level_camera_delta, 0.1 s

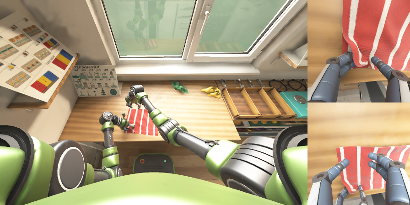R -165 783 441, 9 100 0, 100 -9 -1, 45, tips 0 -32 145, 12 30 146, -12 30 147. L -210 844 270, 16 99 0, 99 -16 -1, 27, tips 0 39 146, 12 -5 144, -12 -6 145. Base. Head 0 58. Camera 1640, 0 85 53, 100 0 0

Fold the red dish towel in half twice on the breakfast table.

R459509499500500501501t500500500i500500500m500500500 L500502500500500500505t500500499i500495502m500496502 B500500500
